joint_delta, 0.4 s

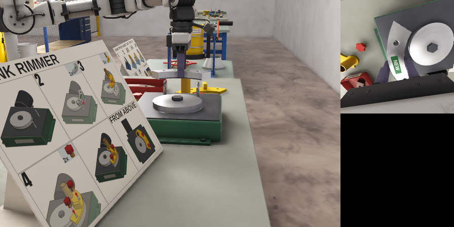R joints -29 97 88 80 -97 -93 128, 819 -122 137, 0 -2 -100, 0 -100 2, 39. Torso joints 661. Base. Camera 929 -1251 369, -12 94 -31, 99 13 -1

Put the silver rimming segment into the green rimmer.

R497493501507506504499490 B500500500
